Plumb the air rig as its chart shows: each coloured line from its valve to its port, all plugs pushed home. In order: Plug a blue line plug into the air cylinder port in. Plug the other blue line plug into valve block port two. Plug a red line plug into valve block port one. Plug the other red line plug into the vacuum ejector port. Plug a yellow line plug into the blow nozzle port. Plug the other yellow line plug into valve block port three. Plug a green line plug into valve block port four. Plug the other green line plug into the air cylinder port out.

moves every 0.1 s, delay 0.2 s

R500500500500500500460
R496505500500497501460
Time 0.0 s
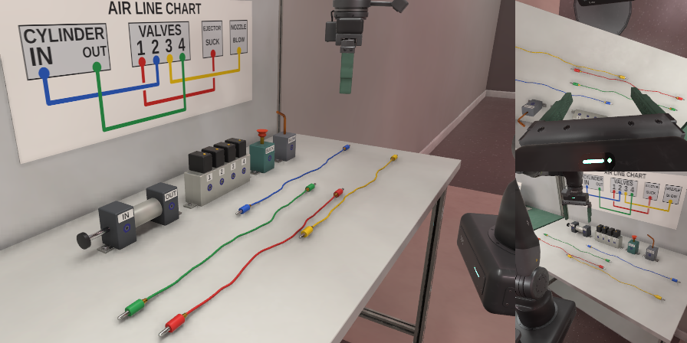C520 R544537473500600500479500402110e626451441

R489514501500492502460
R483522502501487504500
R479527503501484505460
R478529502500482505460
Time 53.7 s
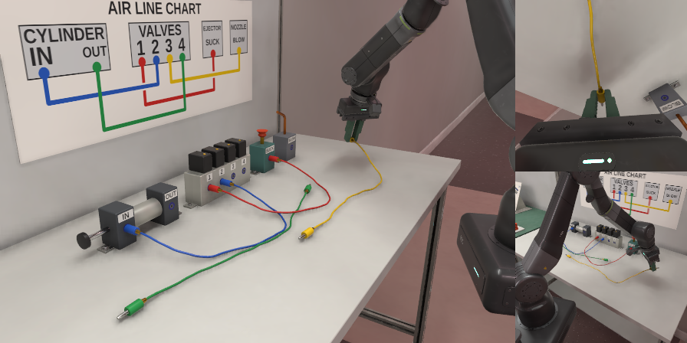C520 R567590568489594533405500469013e597469489

R471501497500482501500
R472501496500482501500
R473503496500482500500
R473504497500482500500
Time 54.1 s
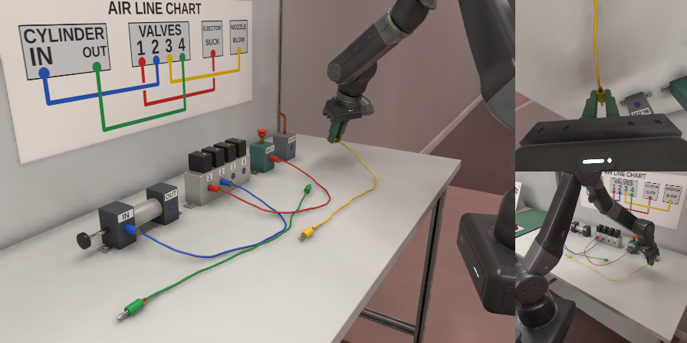C520 R554591568481594529417500445013e593471490

R473507498500482500500
R474509499500483501500
R478510499500487500500
R484509499500492500500
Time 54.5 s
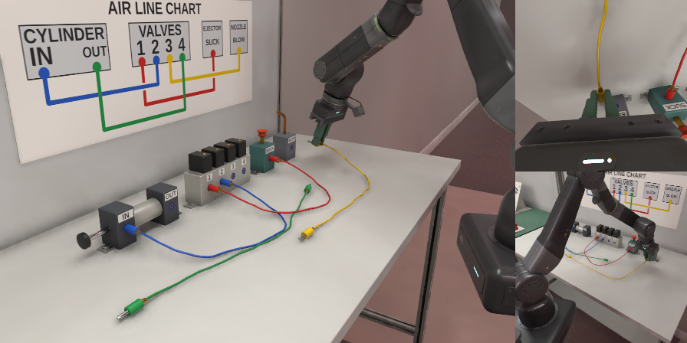C520 R542593567474594523435500424013e588475492

R492506499
R498501499
hold
hold
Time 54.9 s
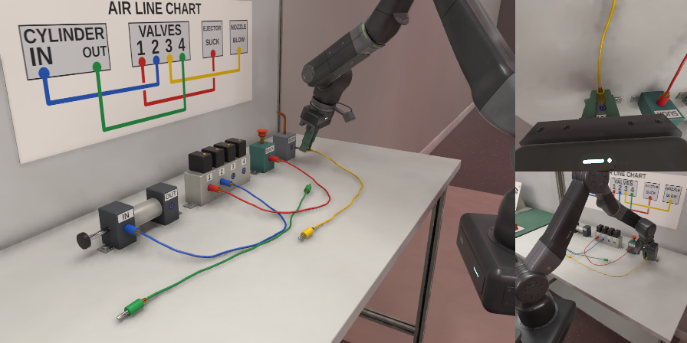C520 R535597567472594519445500416013e584479495

hold
hold
R498499501
R496498502
R495499502
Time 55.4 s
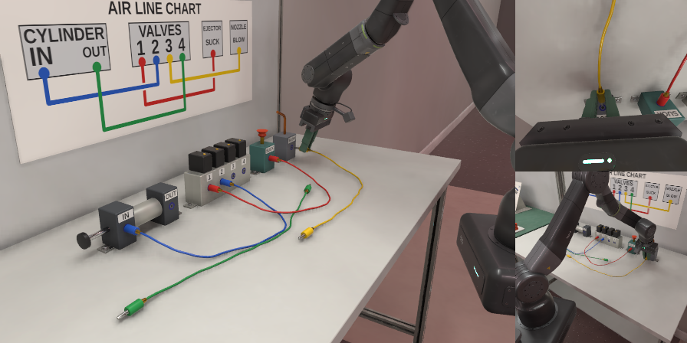C520 R535597567471594519445500416013e584479495

R495499502
R495499503
R494498503
R493498504
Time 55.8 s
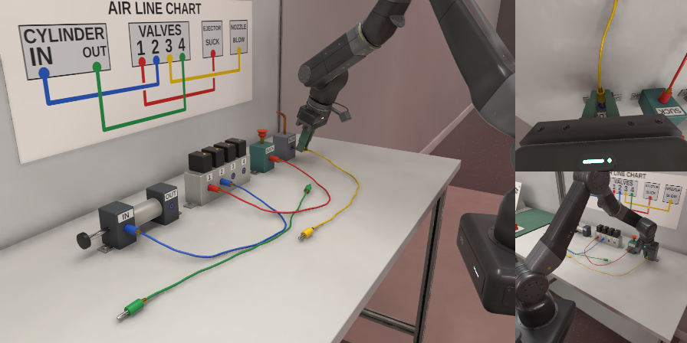C520 R532597568472594519445500416013e583481495

R492498505
R493498505
R493498504
R491498505
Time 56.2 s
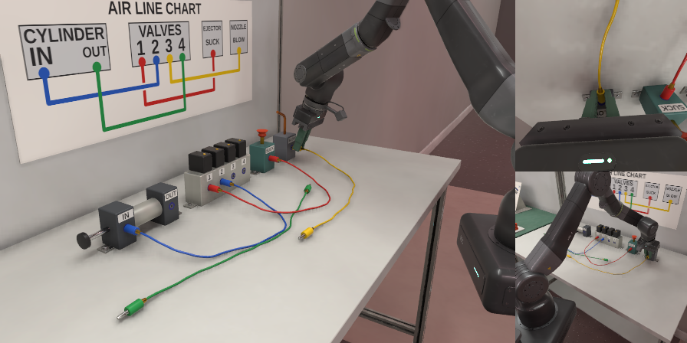C520 R530597570472594518445500416013e581482496

R490498506
hold
hold
R497498502
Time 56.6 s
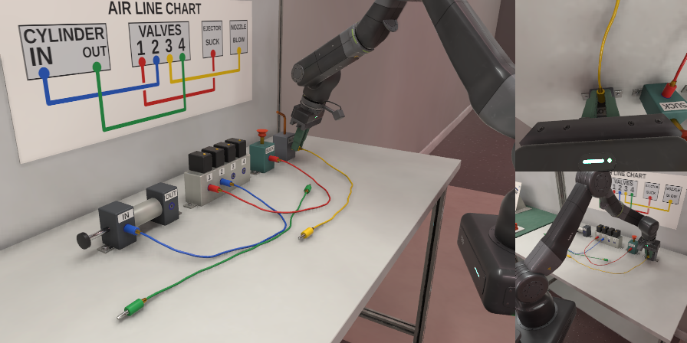C520 R529597570473595517445500416013e580484497

R499498500
R501498499
R502498498
hold
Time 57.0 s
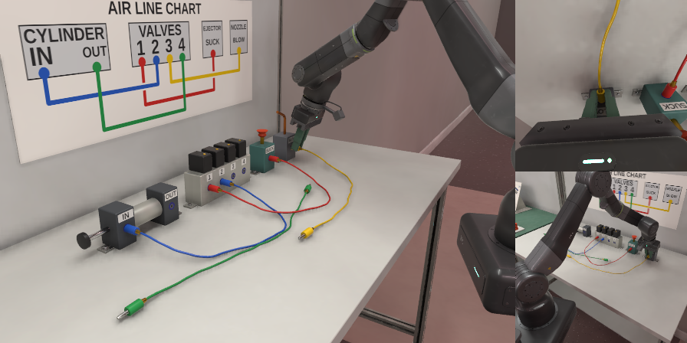C520 R529597570472594518445500416013e581483497

R502498498
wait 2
R501498499500500500519
hold
R500498499
hold
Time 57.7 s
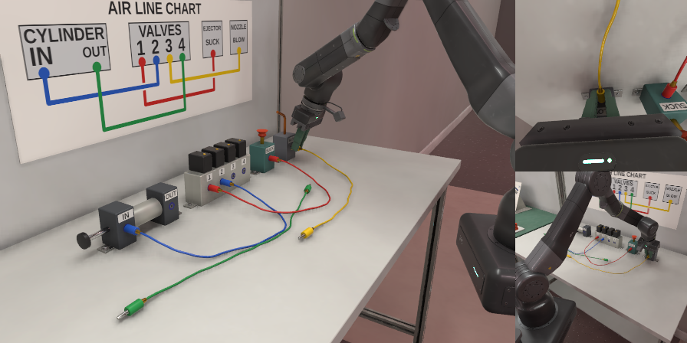C520 R529597570471594519445500416013e581483497

hold
R501499499
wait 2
R506490495
R511481489500498500500
R513475478500492500500
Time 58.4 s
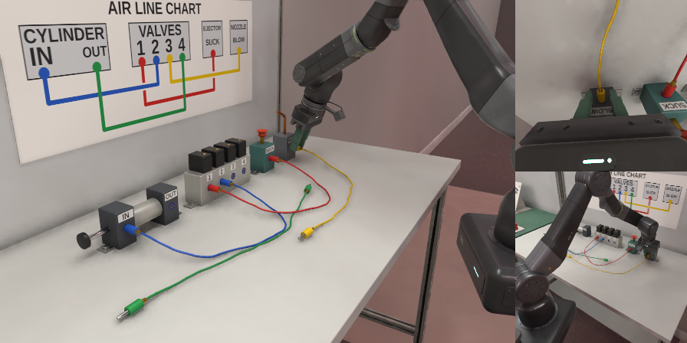C520 R529597570471594519445500416032e581483497

R512476468500487500500
R507484458500483500500
R502493452500482500500
R498499450500482500500
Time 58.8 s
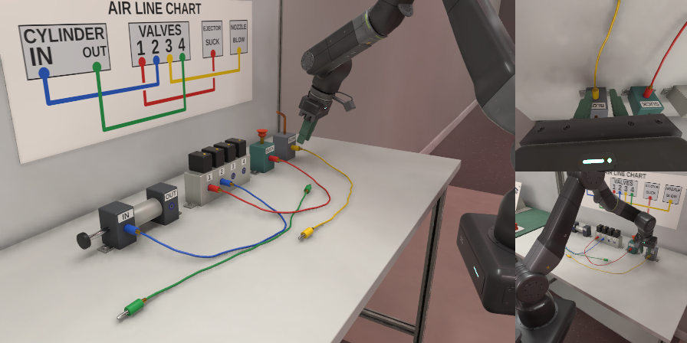C520 R534588562470594516454500411032e587474490

R496501449500481500500
R496502449500481500500
R496502450499482500500
R496502449499482500500
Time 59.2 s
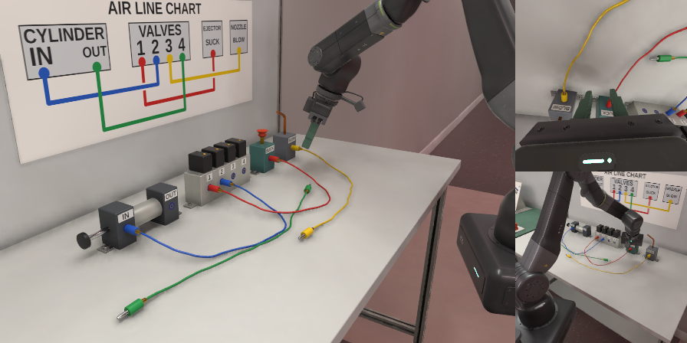C520 R533587541466594507480501402032e590468480

R496501449500481500500
R497502449500481500500
R497502450499482500500
R497502449499482500500
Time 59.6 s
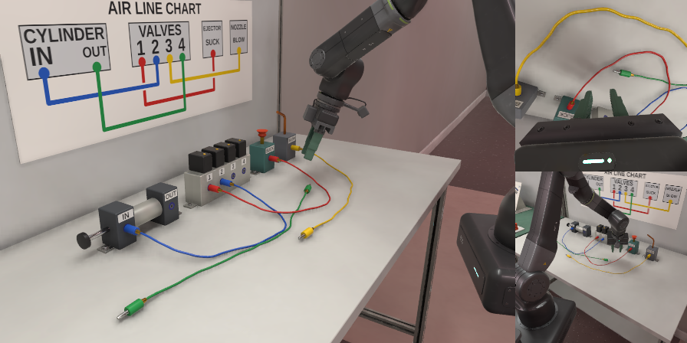C520 R531588520466594498508501400032e591464472

R497501449500481500500
R496501450500481500500
R496502450499482500500
R496502450499482500500
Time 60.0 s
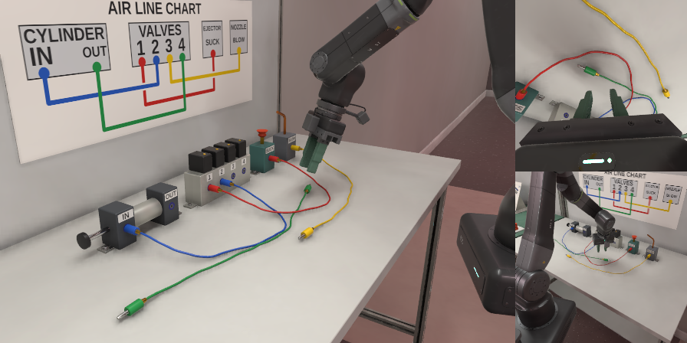C520 R529589498468594489535501406032e591462463

R497502450500481500500
R497503450500481500500
R497503450500482500500
R497506452499482500500
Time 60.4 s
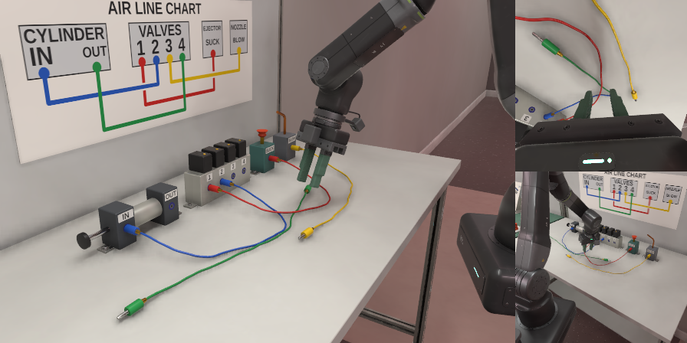C520 R527590477472594480559500419032e590461456

R498509456499484500500
R499510465499488500500
R500509475500492500500
R500505487
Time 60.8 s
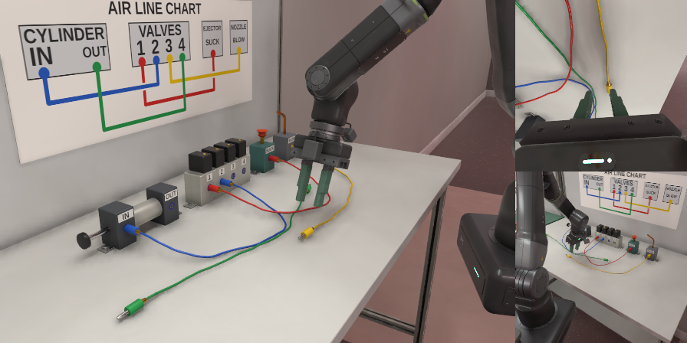C520 R526593456479594474578500437032e586461448

hold
hold
R501500500
R501501500
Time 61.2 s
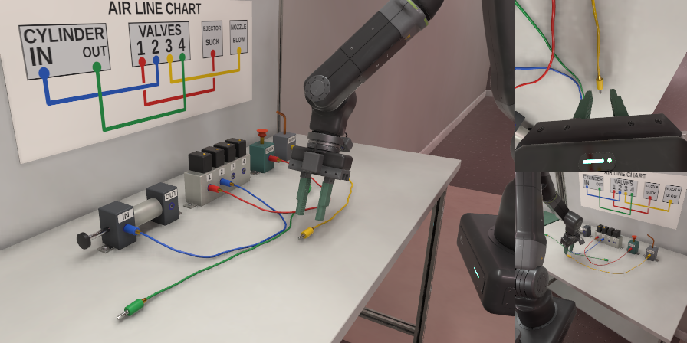C520 R525596449481594472582500443032e584462446

R500507500
R500513501500502500500
R500516501
R500515500
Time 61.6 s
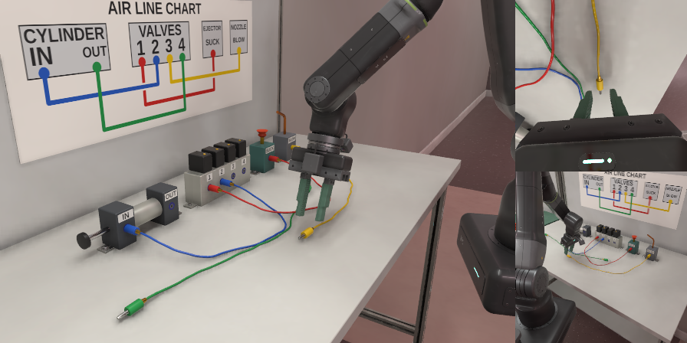C520 R525597450481594472582500443032e583463446

R500512500500501501500
R501509500
hold
hold
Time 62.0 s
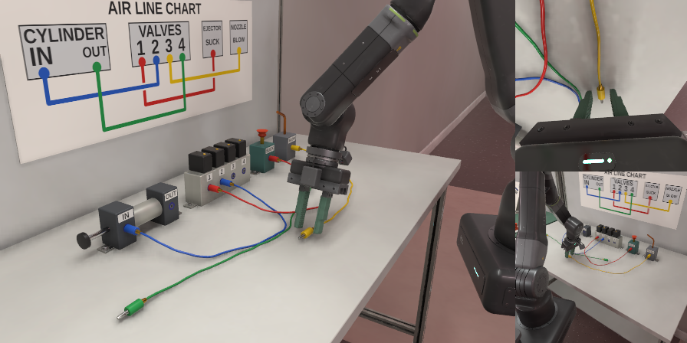C520 R525604450480594473581500441032e577466447

R501499500
R501500500500500500468
hold
hold
hold
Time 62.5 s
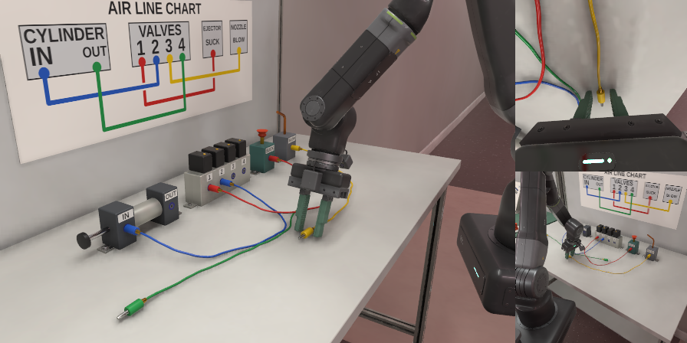C520 R525605450480594473581500441032e576467447

hold
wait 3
R500489502500503500500
R498480505500507500500
R497474508500512500500
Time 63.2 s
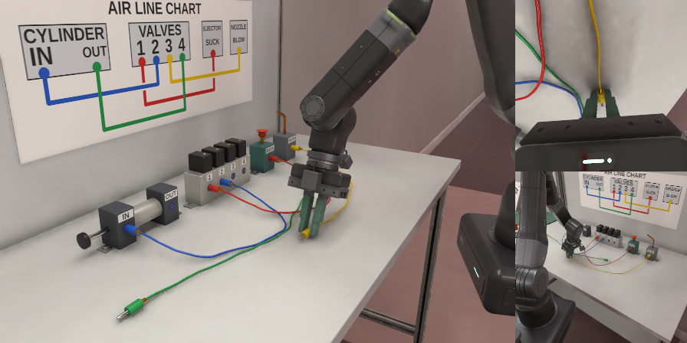C520 R525605450480594473581500441014e576467447

R494475511500517500500
R492477515500519500500
R490481518500519500500
R488487522500519500500
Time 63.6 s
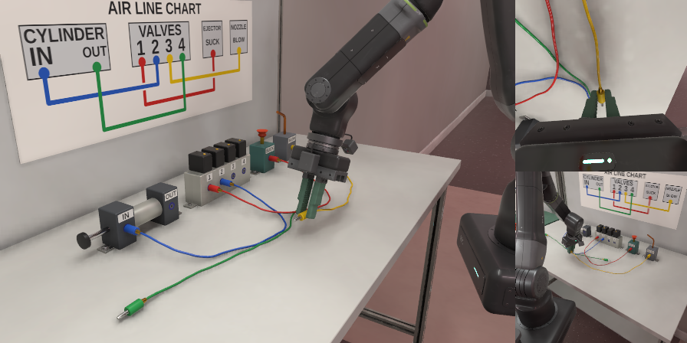C520 R523595453476594476569500428014e585462446

R487493524500518500500
R487498525500518501500
R487500525501519501500
R487501525501519500500
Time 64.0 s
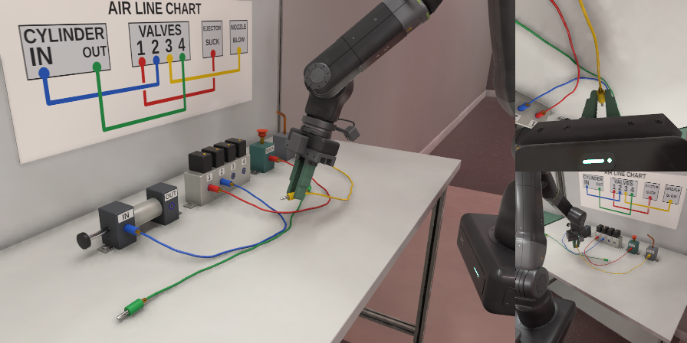C520 R518590462470594484547499412014e588461448

R486500525500519500500
R487501526500519500500
R487501525500519500500
R486500525501519500500
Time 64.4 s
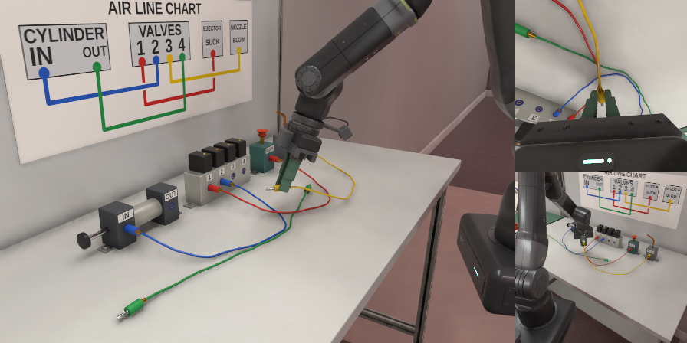C520 R512590473467594493520500402014e584463450

R487500525501518500500
R487500525500518501500
R488501525500519501500
R487502525501519500500
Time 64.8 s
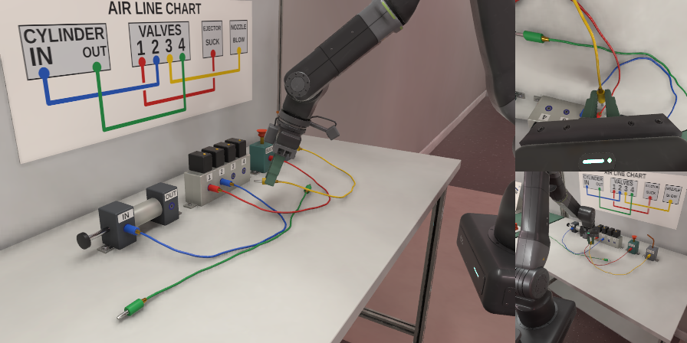C520 R506591484466594503492500400014e579466453

R487505525501519500500
R487507524500519500500
R487509522500518501500
R489510519500514501500
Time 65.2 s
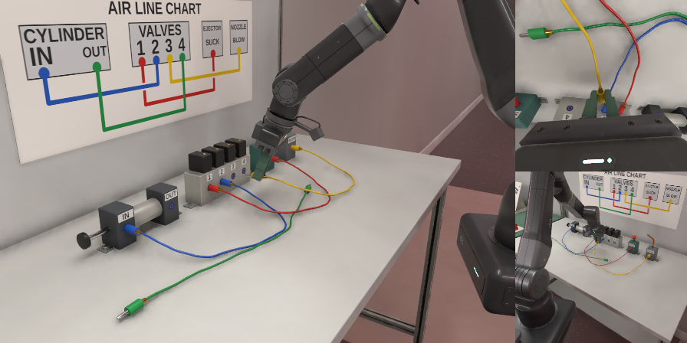C520 R500592495469594512465500406014e574470456

R492510515500508500500
R496506508500504500500
R499502502
hold
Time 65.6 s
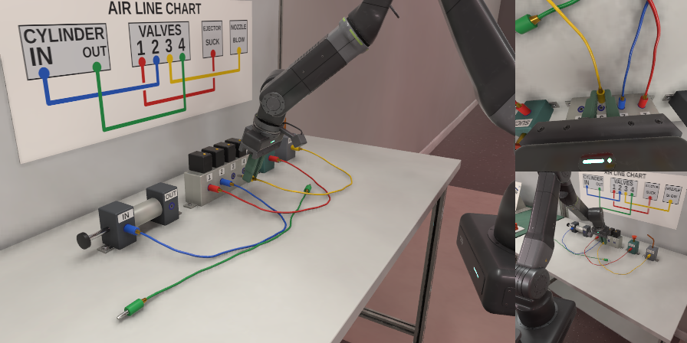C520 R495597504471594518447500415014e567475460

hold
R498499501
R496499502
R495499503
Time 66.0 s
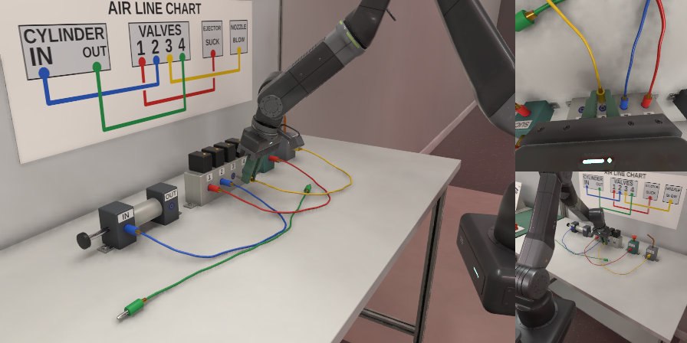C520 R494597504471594518445500416014e566476460

R495499503
R495499504
R494499504
R493499504
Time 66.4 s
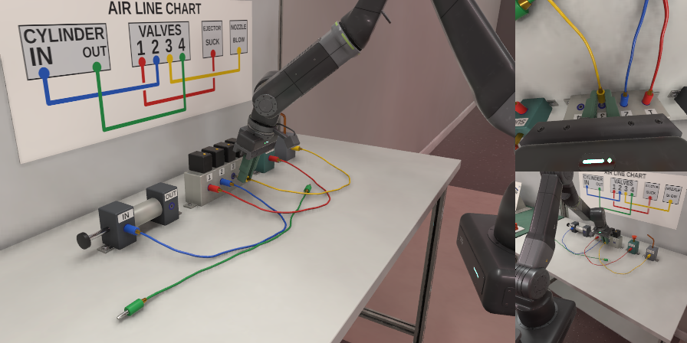C520 R492597506472594518445500416014e565477461

R492498504
R492499505
R492499505
R491499505
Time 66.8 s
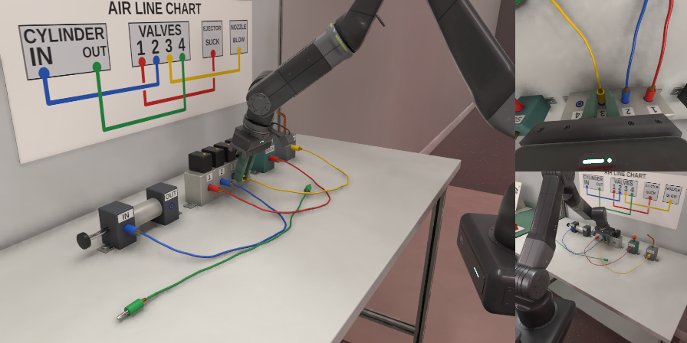C520 R490597508473594518445500416014e563479462

R491499505
R493499504
hold
R496499502
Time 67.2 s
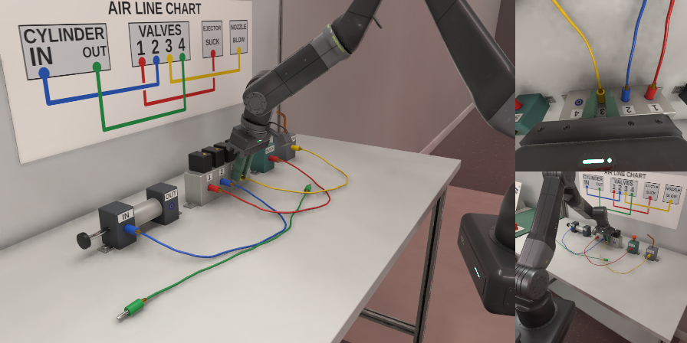C520 R489597508473595518445500416014e562480462

R499499500
R501499499
R502499498
hold
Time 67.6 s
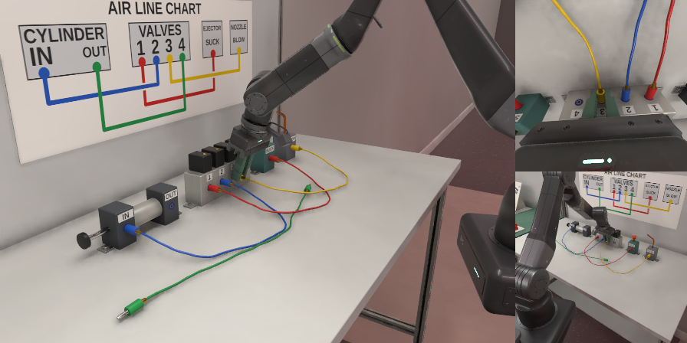C520 R489597508472594518445500416014e563479462

hold
R501498499500500500518
hold
hold
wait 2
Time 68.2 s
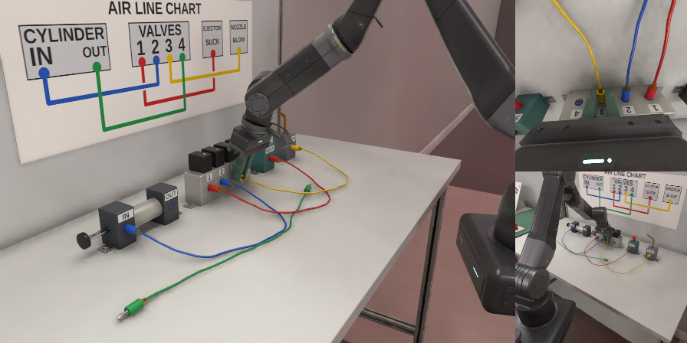C520 R489597508472594518445500416014e563479462

hold
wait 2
R506491497
R512484494500501500500
R515482493500507500500
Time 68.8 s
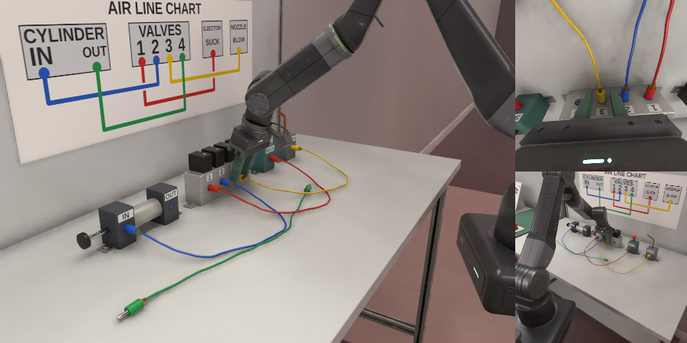C520 R489597508472594518445500416032e563479462

R515486495500514500500
R516489496500518500500
R518490497500519500500
R520493498500519500500
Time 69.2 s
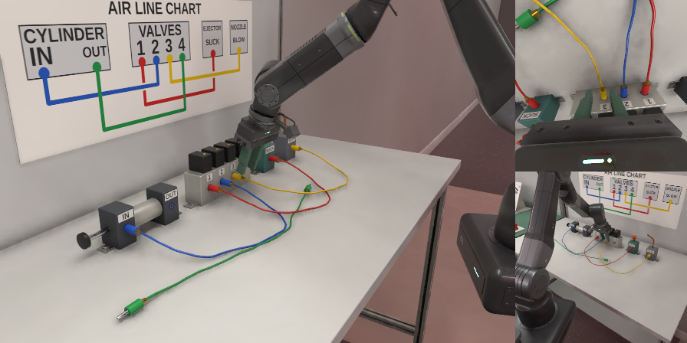C520 R494591506474594521437500422032e569474459

R520496499501519500500
R520499500501519500500
R520500500500519500500
R521501501500519500500
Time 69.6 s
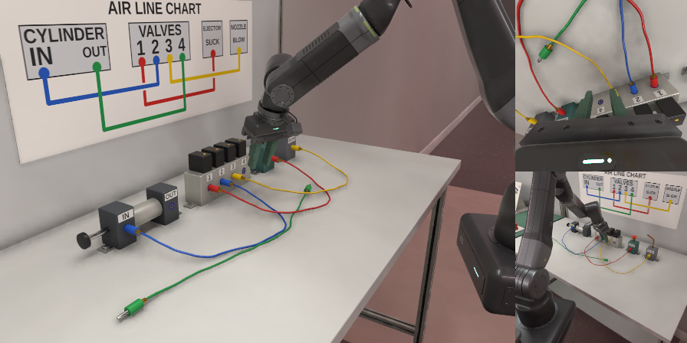C520 R502588505481594528418500443032e573470456

R521502501500519500500
R520504501500519500500
R520504502500519500500
R520504502500518500500
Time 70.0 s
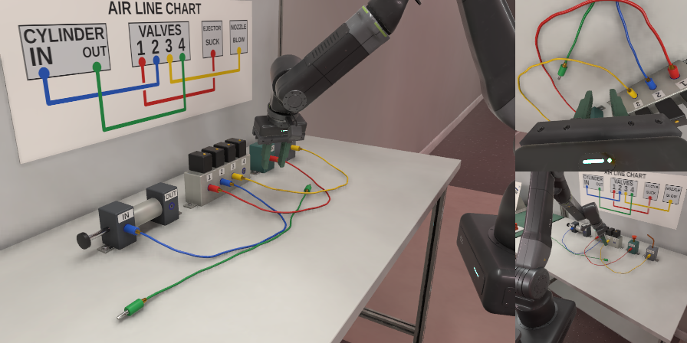C520 R510589505489594533405500469032e574469455

R520503501500518500500
R520504501500519500500
R520506501500519500500
R520507500500519500500
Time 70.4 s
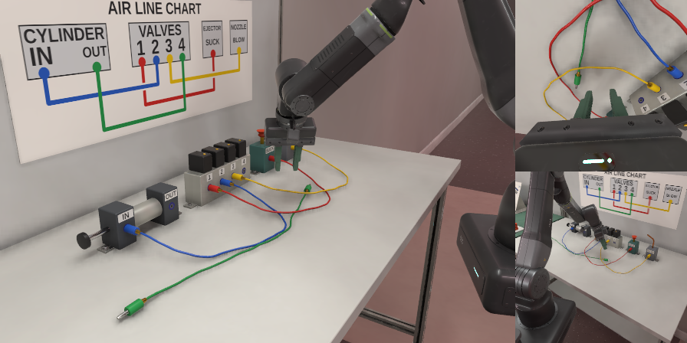C520 R519591506498594534400500496032e575469456

R519507500500518500500
R519508500500515499500
R517508500500511500500
R510505499500506500500
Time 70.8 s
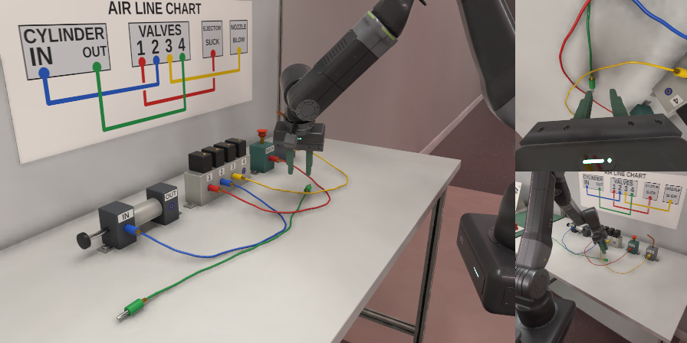C520 R527593506508594533403499524032e574469457

R504501499
hold
hold
R501504501500499500491
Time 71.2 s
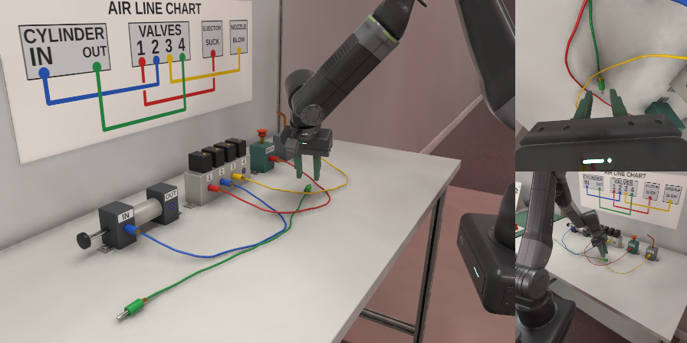C520 R531596506512594532406500534032e574470457

R501509502500498500500
R501514503500497500500
R501517502500497500500
R501515501
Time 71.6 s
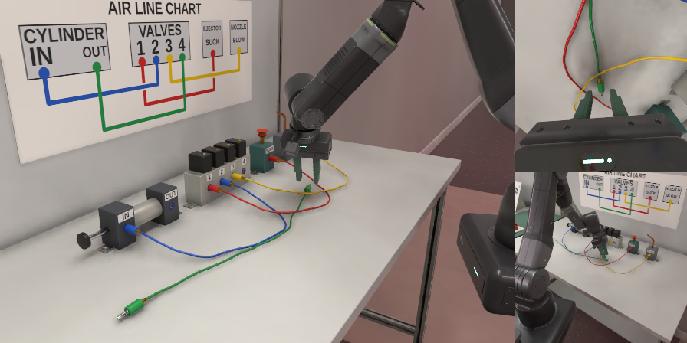C520 R531599507511594532405500532032e573471458

R501511500
hold
R501501499
hold
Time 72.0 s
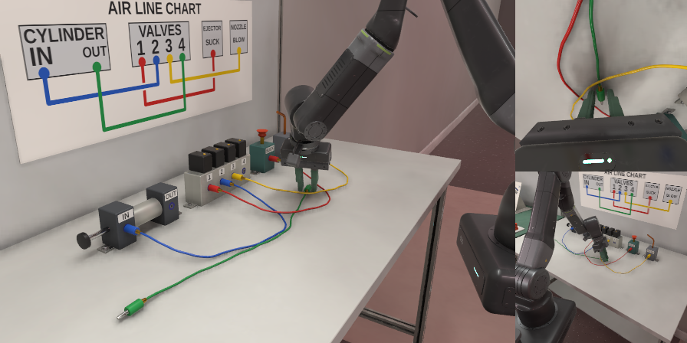C520 R531605508511594533405500530023e569474460

R501499499500500500477
hold
R500499500
hold
hold
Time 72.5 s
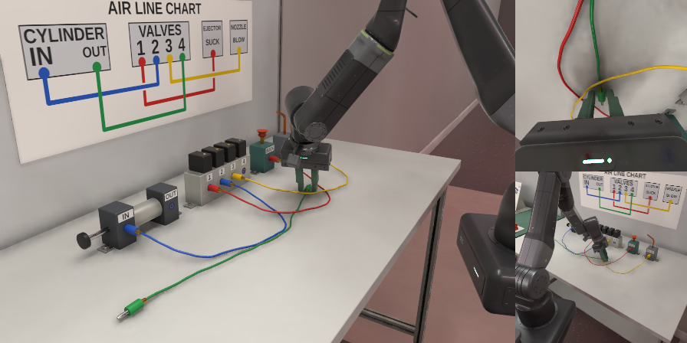C520 R531605507511594533405500530023e568474460

hold
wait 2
R499493500500497501500
R497486500500494501500
R496483500500489500500
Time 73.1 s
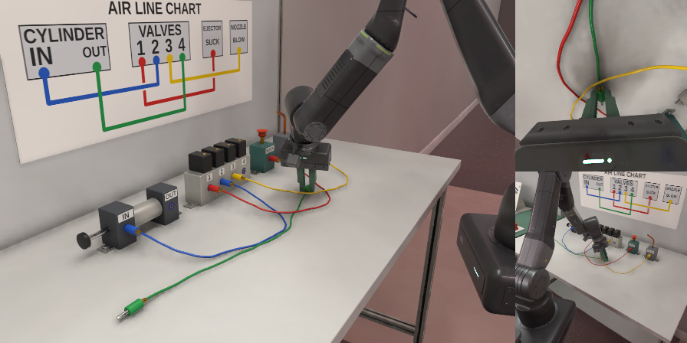C520 R531605508511594533405500530013e568474460

R494484501500484500500
R492485501500482500500
R492487501500482500500
R489488502500482500500
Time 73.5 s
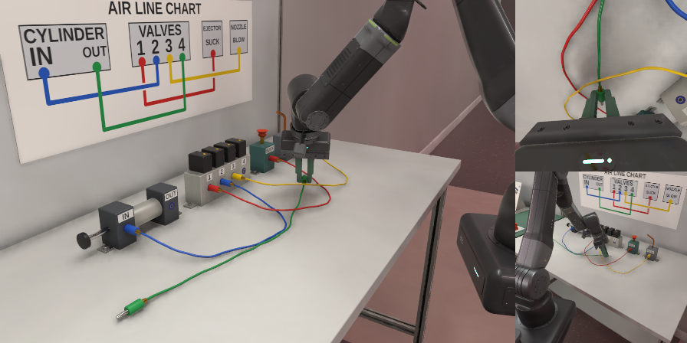C520 R529598508504594534401500511013e573471459

R488490502500482500500
R487492502501482500500
R486494502501483501500
R485496502500483501500
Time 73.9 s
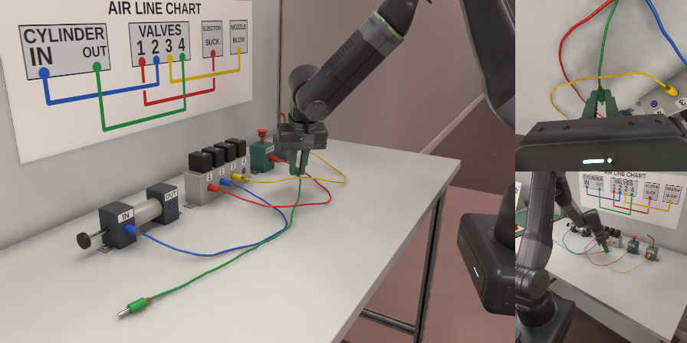C520 R524594509495594534401500484013e576468458

R484498502500482500500
R485499503500482500500
R485500503500482500500
R485500503500482500500
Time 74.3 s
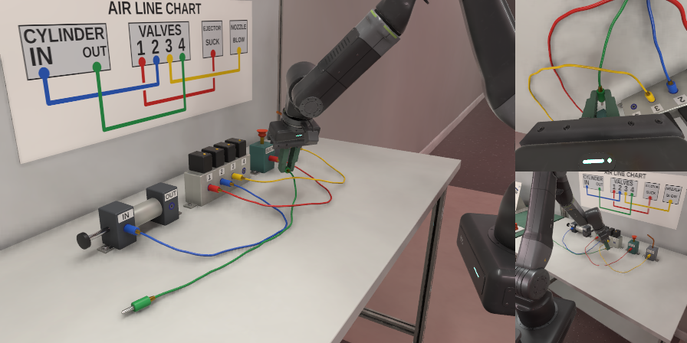C520 R517592510486594532409500459013e576468459

R485501502500482500500
R485502502500482500500
R486503503500482501500
R486504504500482501500
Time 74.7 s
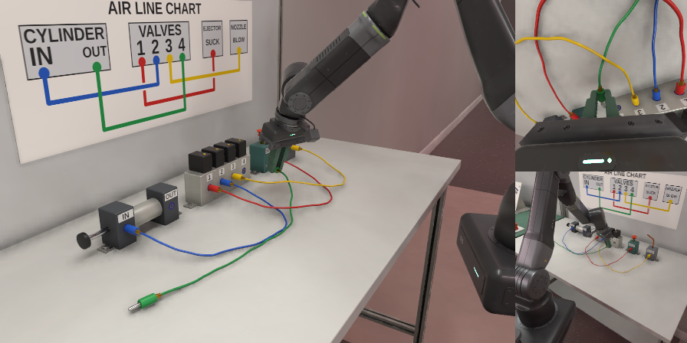C520 R510593511478594526423500436013e574470461

R486505504500483500500
R487506504500487500500
R489506504500492500500
R494504502
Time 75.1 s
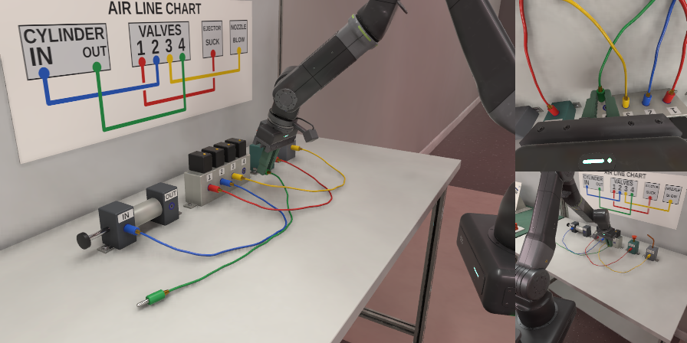C520 R503595513472594520442500419013e572473464

hold
hold
hold
hold
